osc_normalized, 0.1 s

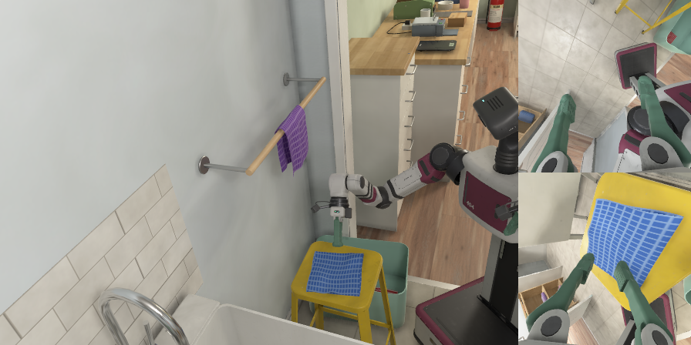R 531 -197 748, 37 55 -75, -43 -61 -66, 35. L 270 288 1012, 0 0 -100, 0 -100 0, 100. Camera 1024 827 1799, -21 -82 -54, -93 34 -15

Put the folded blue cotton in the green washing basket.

[0.047, 0.011, -0.068, -0.012, 0.006, -0.042, 0.30, 0.000, 0.000, 0.000, 0.000, 0.000, 0.000, -1.00]
